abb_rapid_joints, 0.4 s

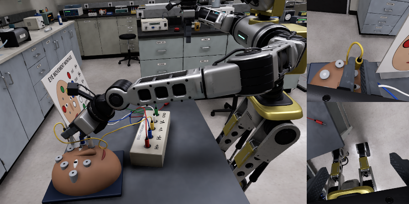R joints 104 38 -66 118 -63 113 -92, 315 -130 277, 0 0 -100, 0 -100 0, 110. L joints 99 54 -113 65 -83 25 4, 687 416 144, 80 -9 -59, -11 -99 -1, 11. Torso joints 405. Base. Camera 407 880 487, 7 -88 -48, -100 -6 -5
T_ROB_R: MoveAbsJ [104.1,38.1,-65.8,117.6,-63.0,112.6,-92.5], vmax, fine, tool0;
T_ROB_R: g_MoveTo 110.0;
T_ROB_L: MoveAbsJ [99.0,54.5,-112.8,64.8,-82.5,24.6,4.4], vmax, fine, tool0;
T_ROB_L: g_MoveTo 11.5;
Set_torso [405.0];
Set_base [0.0,0.0,0.0];

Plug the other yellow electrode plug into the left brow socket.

T_ROB_R: MoveAbsJ [104.1,38.1,-65.8,117.7,-63.1,112.5,-92.5], vmax, fine, tool0;
T_ROB_L: MoveAbsJ [100.3,52.3,-118.1,70.5,-118.1,26.4,50.2], vmax, fine, tool0;
T_ROB_L: g_MoveTo 0.4;
